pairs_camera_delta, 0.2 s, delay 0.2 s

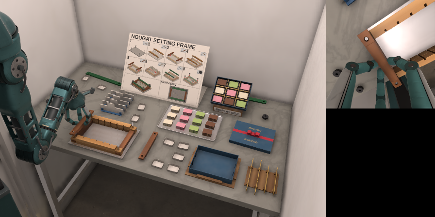R -365 56 1435, 8 79 61, 15 59 -79, 20, tips 0 -15 150, 23 13 153, -12 7 150. Base. Camera 1012, 0 -78 -63

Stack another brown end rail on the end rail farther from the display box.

position x=-1 y=+14 z=+13 grip=-15 thumb thumb_x=+0 thumb_y=+6 thumb_z=-3 index index_x=-17 index_y=-9 index_z=-8 middle middle_x=+9 middle_y=-4 middle_z=-4 | base forward=+0 left=+0 turn_left=+0.0
